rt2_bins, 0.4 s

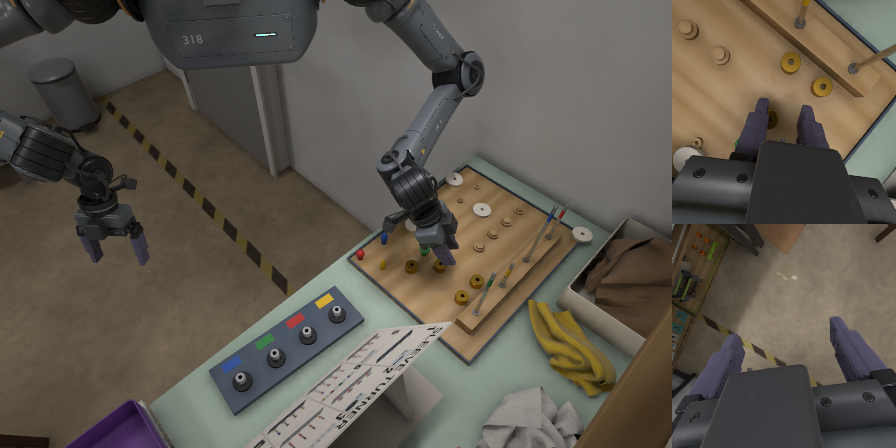R 303 -301 893, 25 -4 -97, -18 -98 0, 94. L 343 415 851, 17 48 -86, 92 -40 -4, 33. Base. Camera 874 127 1632, -63 4 -77, 9 100 -2

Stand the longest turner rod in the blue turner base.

0 128 128 128 128 128 128 0 124 203 134 144 116 157 179 128 128 128
